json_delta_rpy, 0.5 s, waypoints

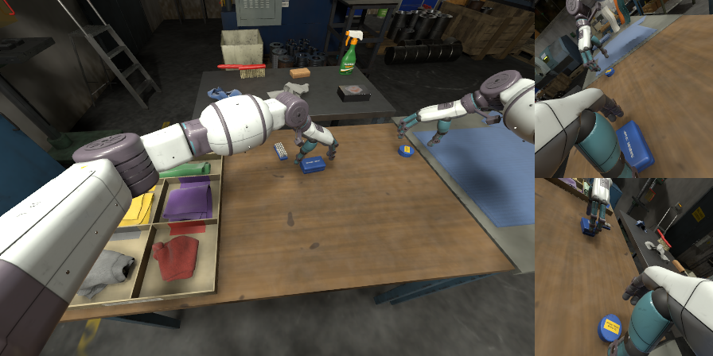R 775 -660 891, 7 -5 -100, 58 82 0, 86, tips 21 5 153, 29 111 155, 5 111 155. L 736 -241 859, 9 1 -100, -13 99 0, 118, tips 21 11 152, 30 -127 154, 6 -127 155. Base. Head -6 50. Camera 206 -8 1406, 63 -6 -77, -10 -100 0

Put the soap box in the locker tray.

{"right": {"position": {"x": -0.1, "y": 0.0, "z": 0.2}, "rotation": {"roll": 0.0, "pitch": 0.1, "yaw": -0.1}, "thumb": {"thumb_x": 0.0, "thumb_y": -0.4, "thumb_z": 0.0}, "index": {"index_x": -0.1, "index_y": 0.2, "index_z": 0.0}, "middle": {"middle_x": 0.1, "middle_y": 0.2, "middle_z": 0.0}}, "left": {"position": {"x": -0.3, "y": 2.0, "z": -33.2}, "grip": 0.98, "thumb": {"thumb_x": -0.1, "thumb_y": 0.1, "thumb_z": 0.0}, "index": {"index_x": -0.1, "index_y": -0.2, "index_z": 0.5}, "middle": {"middle_x": 0.0, "middle_y": 0.2, "middle_z": 0.0}}}
